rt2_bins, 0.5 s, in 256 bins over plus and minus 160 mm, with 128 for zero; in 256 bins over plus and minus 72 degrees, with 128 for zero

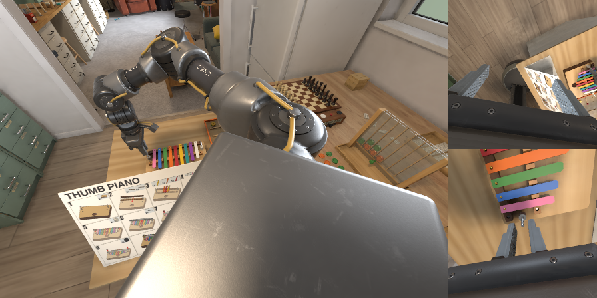R 576 -341 888, 0 0 -100, -63 78 0, 21. L 624 108 1250, 0 0 -100, 0 -100 0, 110. Head -66 52. Camera 80 -69 1469, 25 -56 -79, -91 -41 0

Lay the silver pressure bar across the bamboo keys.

0 128 128 135 128 128 128 206 128 128 128 128 128 128 0 128 128
